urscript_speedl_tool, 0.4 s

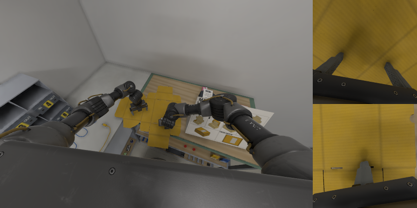R 69 763 332, -1 94 35, 100 -1 3, 0. L -139 764 439, 0 100 1, 93 0 37, 110. Base. Head 7 56. Camera 788, 0 83 56, 100 0 0

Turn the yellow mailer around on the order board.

speedl(in_tool([-0.033, -0.015, -0.009, 0.00, 0.00, 0.05]), a=5) # right
rq_move(255) # right
speedl(in_tool([-0.006, -0.001, 0.000, 0.00, 0.00, 0.13]), a=5) # left
rq_move(0) # left
set_base([0.000, 0.000, 0.000])
set_head([0.00, 0.00])
